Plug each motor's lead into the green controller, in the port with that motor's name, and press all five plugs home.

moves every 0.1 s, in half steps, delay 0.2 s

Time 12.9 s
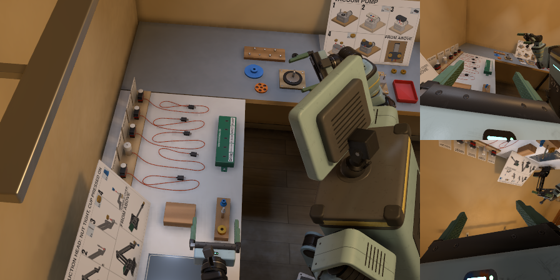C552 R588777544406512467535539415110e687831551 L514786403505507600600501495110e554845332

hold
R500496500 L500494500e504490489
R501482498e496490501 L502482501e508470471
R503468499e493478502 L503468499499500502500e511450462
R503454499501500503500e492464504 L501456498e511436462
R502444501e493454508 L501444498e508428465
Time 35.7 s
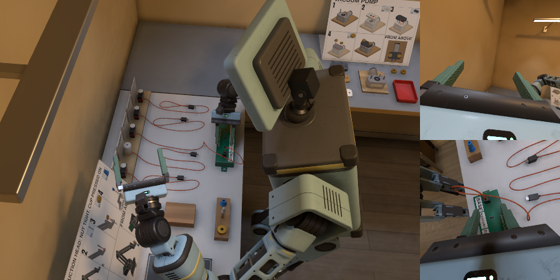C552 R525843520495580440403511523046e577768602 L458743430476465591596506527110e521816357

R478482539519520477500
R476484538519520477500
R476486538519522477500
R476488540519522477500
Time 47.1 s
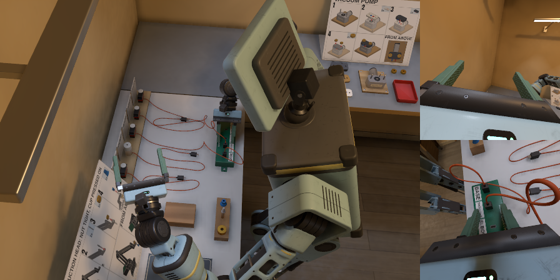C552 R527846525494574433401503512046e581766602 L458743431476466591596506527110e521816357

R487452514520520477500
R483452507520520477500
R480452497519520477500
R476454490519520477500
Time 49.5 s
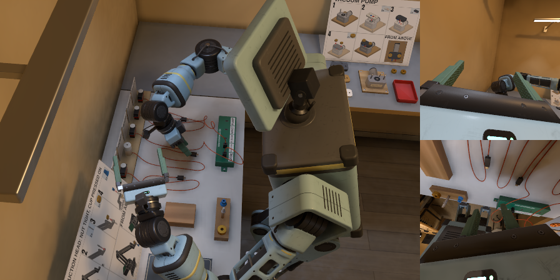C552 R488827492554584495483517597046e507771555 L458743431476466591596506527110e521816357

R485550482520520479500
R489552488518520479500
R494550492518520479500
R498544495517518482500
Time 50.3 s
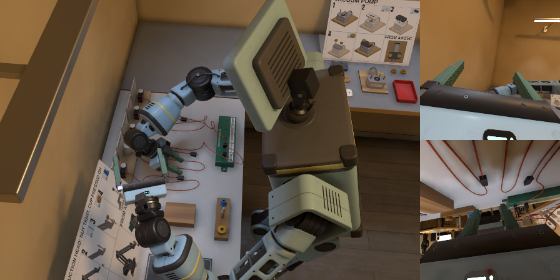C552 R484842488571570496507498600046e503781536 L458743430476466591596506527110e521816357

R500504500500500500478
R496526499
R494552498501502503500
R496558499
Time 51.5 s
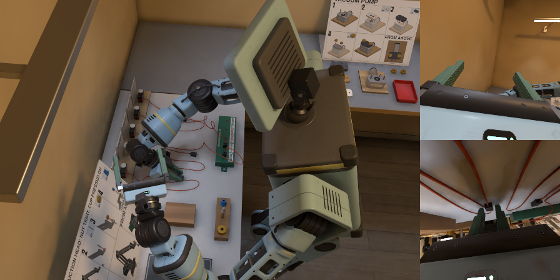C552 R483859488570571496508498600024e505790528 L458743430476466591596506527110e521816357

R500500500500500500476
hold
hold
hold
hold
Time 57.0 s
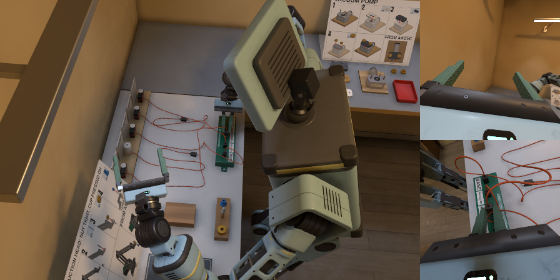C552 R529847532494572431400500509015e586763602 L458743430476466591596506527110e521816357

R501514498
R501514498
R501516498
R501522498500500500500
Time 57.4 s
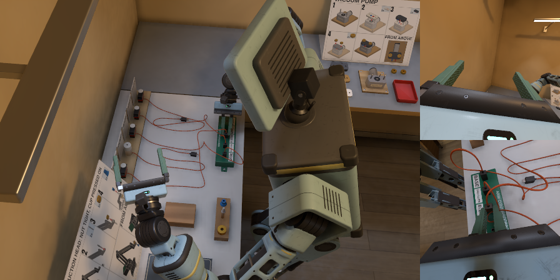C552 R529850532494572431400500509015e584764602 L459743431476466591596506527110e521816357

hold
R500512500
hold
hold
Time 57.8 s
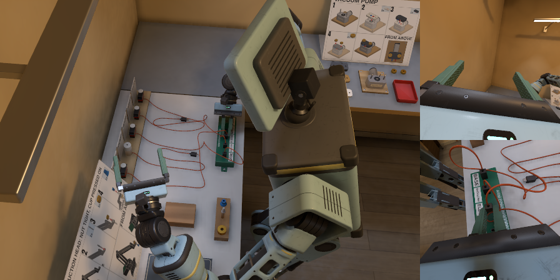C552 R529851532494571430400500509015e584765602 L458744430476466591596506527110e522816357

R500496500
R500480500
R500468500
R500466500
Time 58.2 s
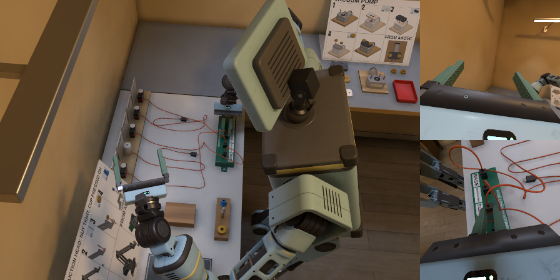C552 R529850532494572431400500509015e584764602 L458744431476466591596506527110e521816357

R500482500
hold
R500500500
hold
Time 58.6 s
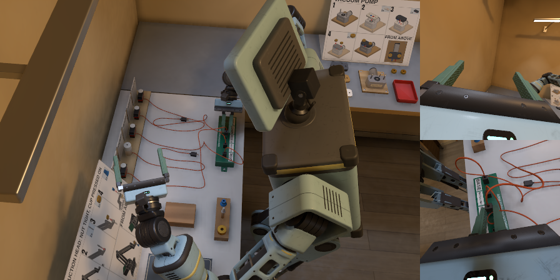C552 R528845532494572431400500509015e587762602 L458743430476466591596506527110e521816357

hold
R500510500
R499520502
R499520502
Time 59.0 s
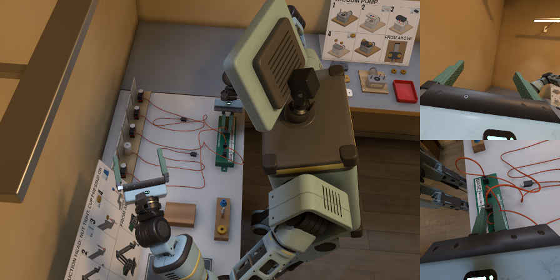C552 R529846532494572431400500509015e586763602 L458743430476466591596506527110e521816357

R498514499
R498514499
R499516502
R499518502
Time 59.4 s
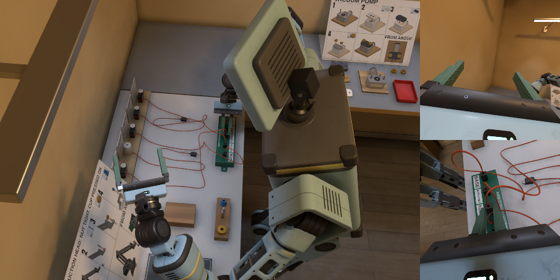C552 R528850532494571430400500509015e584764602 L458743430476465591596506527110e521816357

R499524502
hold
hold
hold
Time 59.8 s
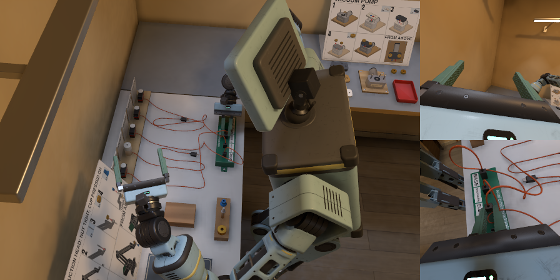C552 R529851532494571430400500509015e583765602 L458743430476466591596506527110e522816357

hold
hold
R500506500
R500502500
R500500500
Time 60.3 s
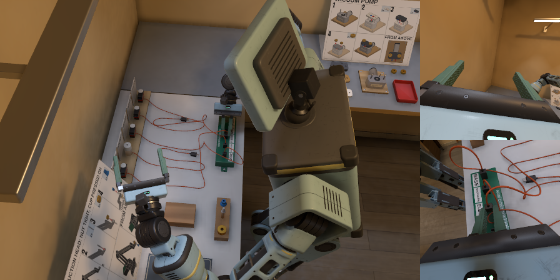C552 R529851532494571430400500509015e584765602 L458744430476466591596506527110e522816357

hold
hold
R500500500500500500513
hold
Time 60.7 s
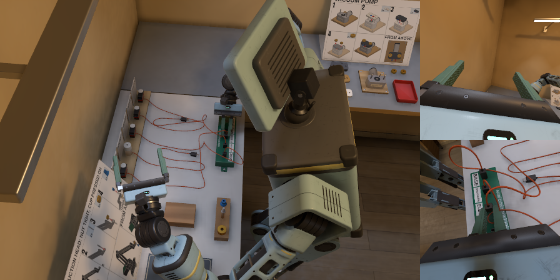C552 R528851532494572431400500509015e584765602 L458743430476466591596506527110e521816357

hold
hold
R499488508501502498518
R501468522
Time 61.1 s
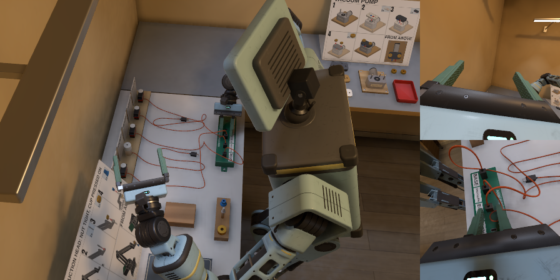C552 R529851532494572431400500509028e584765602 L458743430476466591596506527110e521816357

R499456527506506494500
R497458527514514484500e528484499
R494464523518518479500e521490501
R491468520519520477500e511496499
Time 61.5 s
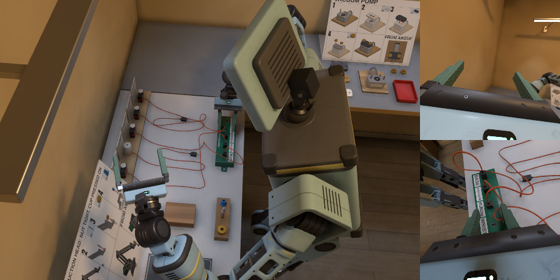C552 R528843537494576435401506515046e590761602 L458743431476465591596506527110e521816357

R486468521519522477500
R485474520519520477500
R478474520520520479500
R474478521520522477500
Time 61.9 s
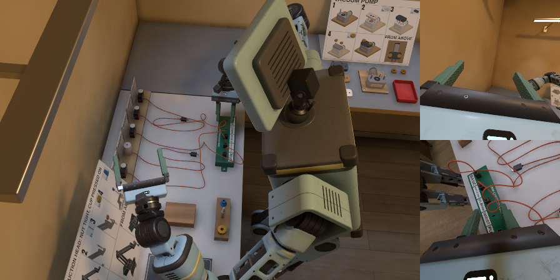C552 R526837541498584445406517530046e590760602 L458744431476466591596506527110e521816357

R472480520520522477500
R470482519519520477500
R468484519519520477500
R467488516520520479500
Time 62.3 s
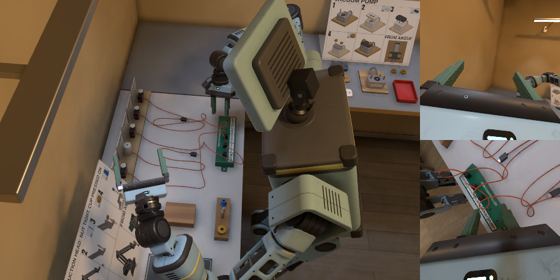C552 R520831546506591460418527550046e583762602 L458743430476466591596506527110e521816357

R467490516520520479500
R464490517520520477500
R464494517519522477500
R463496517519522477500
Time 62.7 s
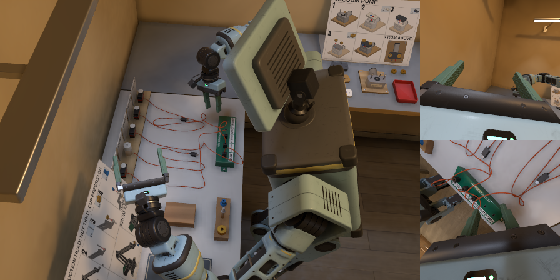C552 R513829550514594470430531565046e571765601 L458743431476466591596506527110e521816357

R463496517520520479500
R463498515520520479500e438504483
R463502515520520477500
R463504515520520477500
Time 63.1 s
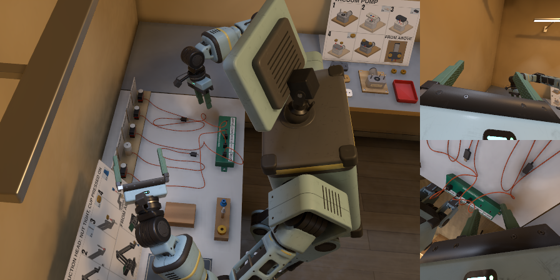C552 R505828554526594480448531579046e557767598 L458743431476466591596506527110e521816357

R463506515519520477500
R463508515520520479500
R465514515520520479500
R466518514520522477500
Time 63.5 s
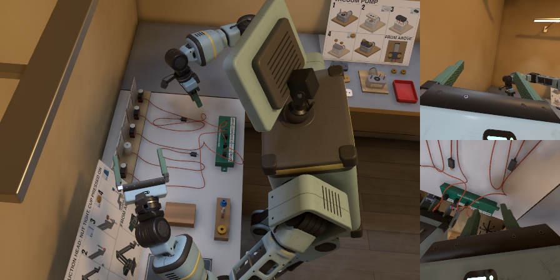C552 R497828557540591488466526590046e544769592 L458743431476466591596506527110e521816356

R466522512520522477500
R469526510520520479500e445510458
R475530510518520479500e447504456
R480534508520520479500e447504452
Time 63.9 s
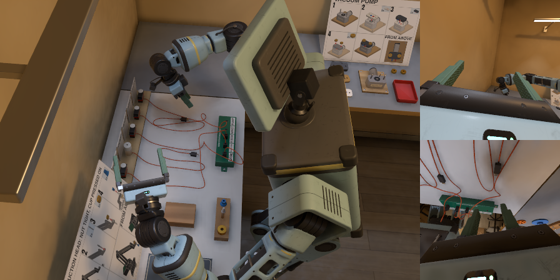C552 R490832560554584494486516598046e531772584 L458743431476466591596506527110e521816357

R486540504520520477500e450510449
R489540502520520479500e454518448
R493532502514516484500
hold
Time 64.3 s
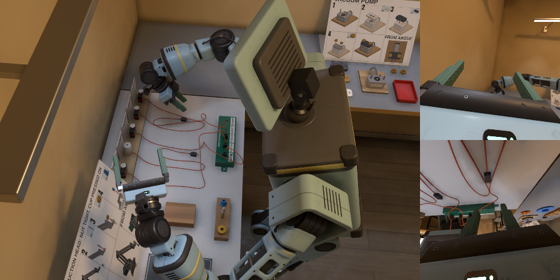C552 R485841562568574496505501600046e520775573 L458744430476466591596506527110e521816357

hold
hold
R500500500502500501500
hold
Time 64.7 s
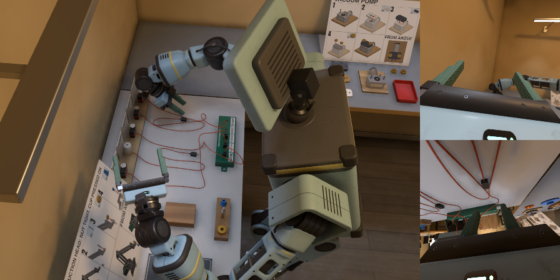C552 R485843562570571495508498600046e518776571 L458743431476466591596506527110e521816357

hold
R501526498500500500478
R501552498
R501558498501502498500
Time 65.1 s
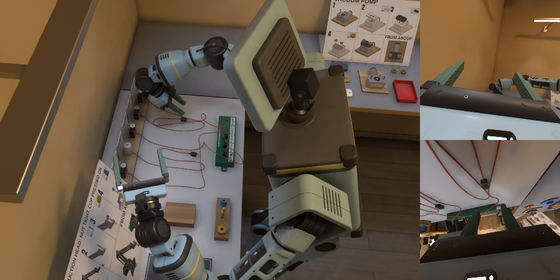C552 R485845562570572496509498600041e518777570 L458743430476466591596506527110e521816357

R501548498
R501536498
R500526500
R500518500
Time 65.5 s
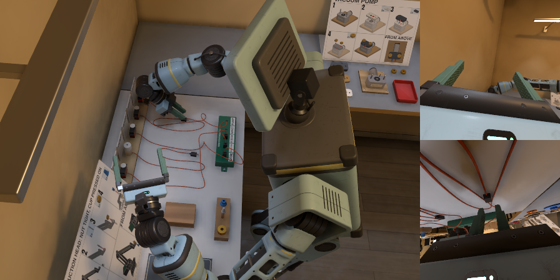C552 R485854562570571495509497600024e516784565 L458743431476466591596506527110e521816357

R500514500
R500508500
hold
hold
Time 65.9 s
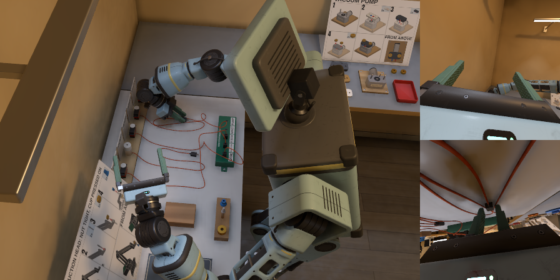C552 R485858562570571495509497600024e516786563 L458743430476466591596506527110e521816357

R500500500500502500476
hold
hold
hold
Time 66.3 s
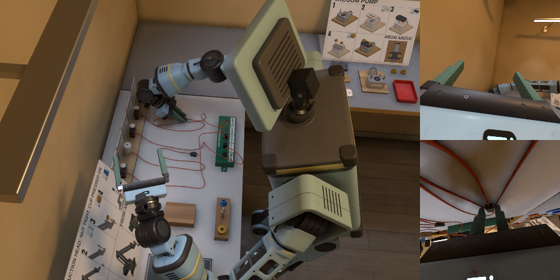C552 R485858562570571495510497599015e516786563 L458743430476466591596506527110e521816357

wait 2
R499482497
R498464493
R498454487e502468518
R500456481
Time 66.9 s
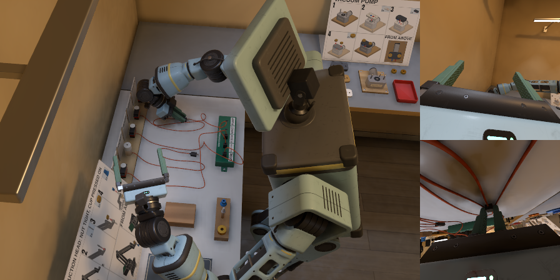C552 R485856561570571495510497599015e516784565 L458744431476466591596506527110e521816357

R500470487
R499490496
hold
hold
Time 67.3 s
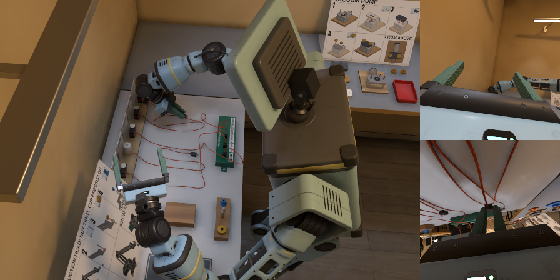C552 R485848558570571495510497599015e517779567 L458743430476466591596506527110e522816357

R503482499496494505500
R507464498490490509500
R511458499486486516500
R515466499483482519500
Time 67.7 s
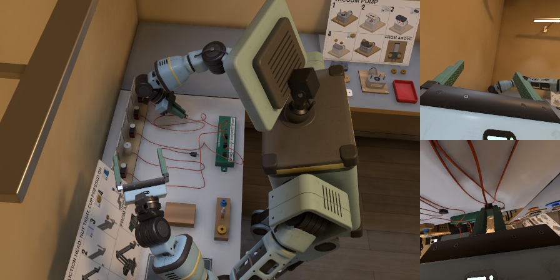C552 R485844558568573495506501600015e519777571 L458743430476465591596506527110e522816357

R518470498480478521500
R520472496480478523500
R525474496481480523500
R528476497480480523500
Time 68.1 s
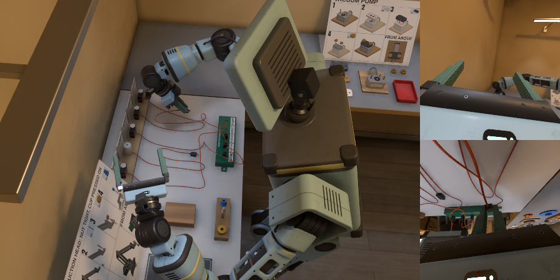C552 R489839557558581495492512599015e529771582 L458743430476466591596506527110e522816357

R531482496480478521500
R529484495480478521500
R530486493480480521500
R532488494480480523500
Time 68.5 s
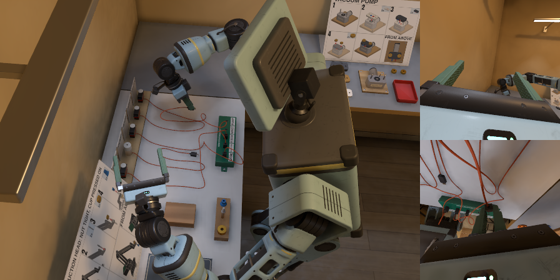C552 R495834556544589491473523593015e541768591 L458743431476465591596506527110e522816357

R534492493480480523500
R534492493480480521500
R532494492482478521500
R532496492481478523500
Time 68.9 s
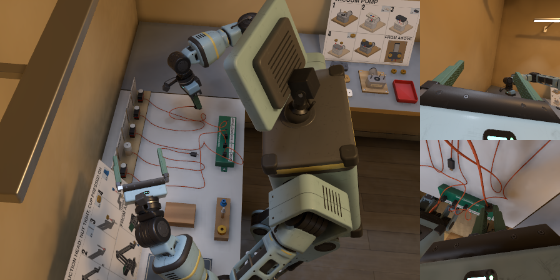C552 R503832554529594482452531582015e555766597 L458743431476465591596506527110e522816357

R534498495480480523500
R534500495480480521500
R532502492480480521500
R533504490480480523500
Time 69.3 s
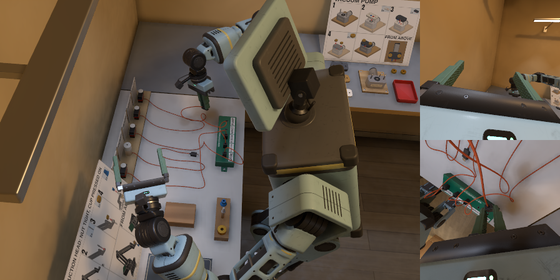C552 R509831553518595474436532570015e569765601 L458743430476465591596506527110e522816357

R533504490480478523500
R532506492481478523500
R530508491481480523500
R530510491480480521500
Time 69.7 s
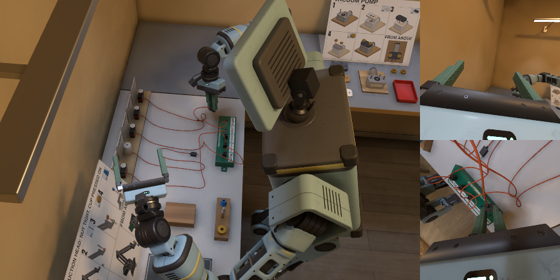C552 R517832551506592461419527551015e582762602 L458743430476466591596506527110e522816357

R529512491480480523500
R527516488480478523500e540496499
R525518488480478523500e532502498
R524520487480478523500
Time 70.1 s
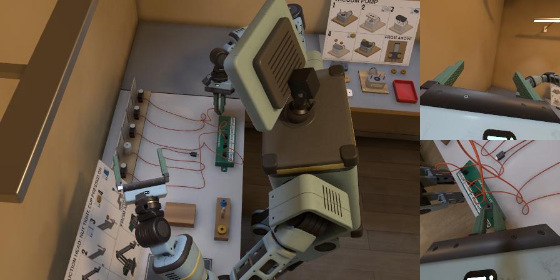C552 R524835548499585448408519534015e591760602 L458743430476466591596506527110e521816357

R520522490481480523500
R518528489482480521500
R513528487485482518500
R506530487488486515500
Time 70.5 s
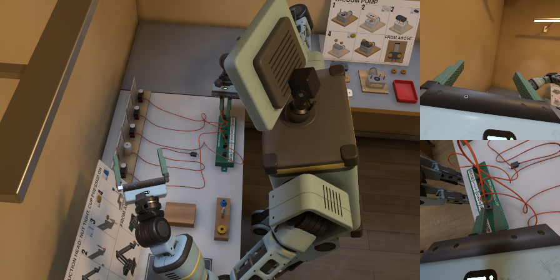C552 R528840545494576435402507516015e595760601 L458744430476466591596506527110e522816357

R503520492493492508500
hold
hold
hold
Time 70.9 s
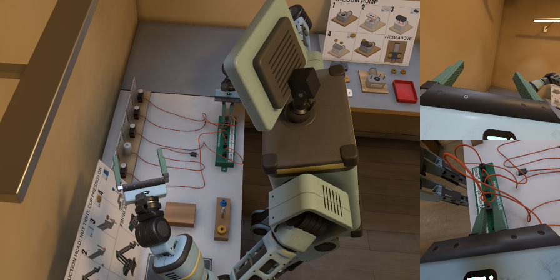C552 R529845544494572431400500509015e593761601 L458743431476466591596506527110e522816357

hold
R501512498
R501524496497500501500
R501524496
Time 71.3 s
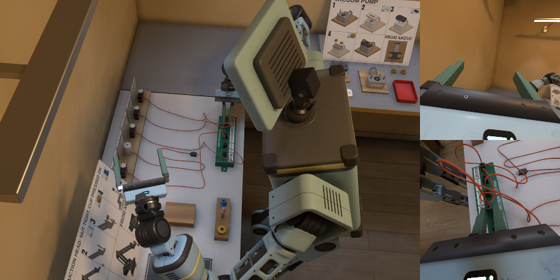C552 R529846544494572431400501509015e592762601 L458743430476466591596506527110e522816357

R502516501
R500512500
R500514500
R502518501
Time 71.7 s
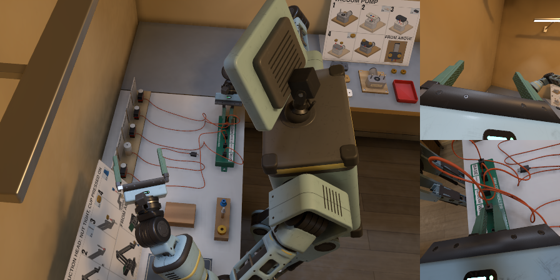C552 R530849543493571430400500509015e590763602 L458743430476466591596506527110e522816357

R502522501503500499500
hold
hold
hold
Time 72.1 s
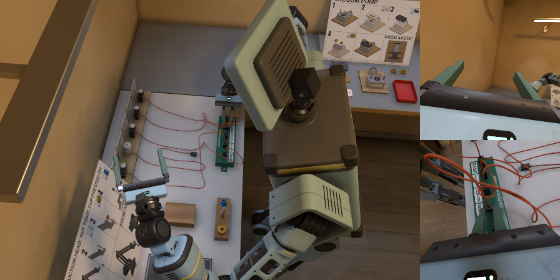C552 R530851543494571429400500509015e589763602 L458744430476466591596506527110e522816357

R500506500
R500500500
hold
hold
hold
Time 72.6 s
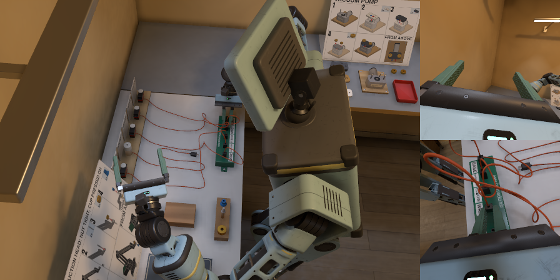C552 R530851543494571430400500509015e589763602 L458743431476466591596506527110e522816357

hold
R500500500500500500513
hold
hold
hold
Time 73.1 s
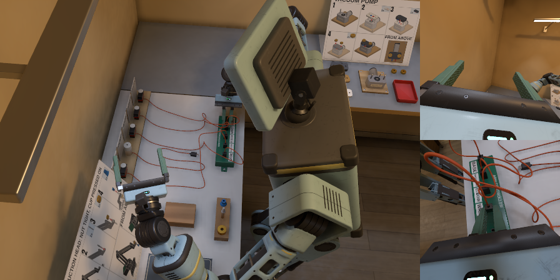C552 R530851543494571430400500509023e589763602 L458743431476466591596506527110e522816357

R501490509503500499518
R500472525503504497500
R497458533508510490500
R497456528515516482500
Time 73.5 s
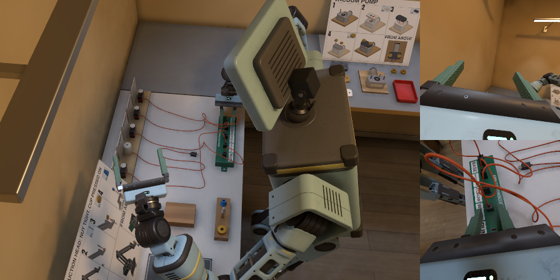C552 R530848546494572431401501510046e592762602 L458743430476466591596506527110e522816357

R493456519518520479500
R490456511519522477500
R486454504519522477500
R484456499517522476500
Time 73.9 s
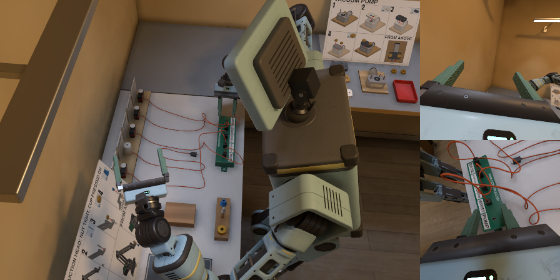C552 R529840550495580440403512523046e597759601 L458743430476465591596506527110e522816357

R481458493517520476500
R477460486519520477500
R476462479519522475500
R474466476519522475500
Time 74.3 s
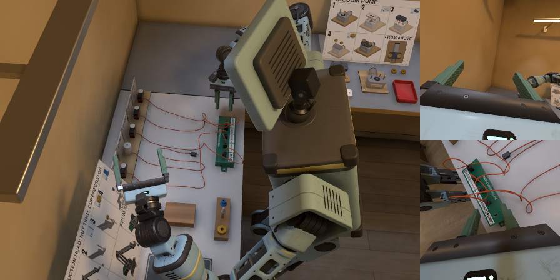C552 R524829549502588453413525543046e592759602 L458743431476465591596506527110e522816357

R474470472519522477500
R472474469519522477500
R471478467519522477500
R470484464519522477500
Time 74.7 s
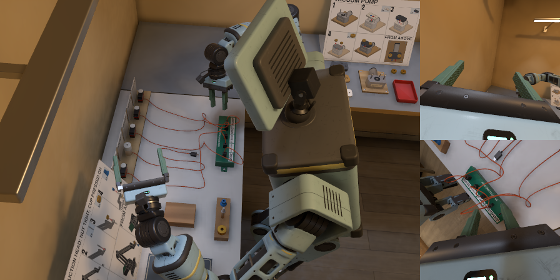C552 R519823544510593464425531559046e577762602 L458743431476466591596506527110e522816357

R471488462519522477500
R471490462519522477500
R469494460519522477500e412502474
R469498460519522477500
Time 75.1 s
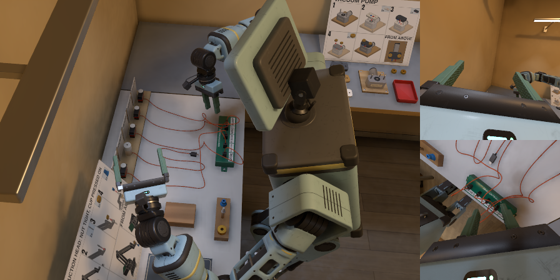C552 R512819537521594474443533575046e558764598 L458743431476466591596506527110e522816357

R471504460519522477500
R471510460519522477500
R473518461519522477500
R474522464519522477500
